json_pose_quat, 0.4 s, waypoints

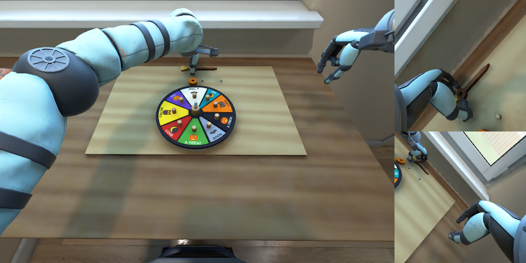R 579 -293 922, 0 0 -100, 100 0 0, 14, tips 13 21 105, 13 58 106, 5 37 62. L 779 12 789, 0 0 -100, -100 5 0, 18, tips 14 -18 90, 14 -60 92, 5 -37 63. Base. Head 0 35. Camera 267 -1 1158, 55 0 -84, 0 -100 0
{"right": {"position": [0.579, -0.293, 0.922], "rotation": [0.001, -0.705, -0.709, -0.003], "gripper": 0.014, "thumb": [0.013, 0.021, 0.105], "index": [0.013, 0.058, 0.106], "middle": [0.005, 0.037, 0.062]}, "left": {"position": [0.779, 0.012, 0.789], "rotation": [0.000, -0.688, 0.725, -0.001], "gripper": 0.018, "thumb": [0.014, -0.018, 0.090], "index": [0.014, -0.060, 0.092], "middle": [0.005, -0.037, 0.063]}, "base": [0.000, 0.000, 0.000], "head": [0.001, 0.619]}

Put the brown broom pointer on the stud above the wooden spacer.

{"right": {"position": [0.579, -0.292, 0.923], "middle": [0.005, 0.037, 0.061]}, "left": {"position": [0.777, 0.012, 0.785], "gripper": 0.017, "middle": [0.006, -0.037, 0.062]}}
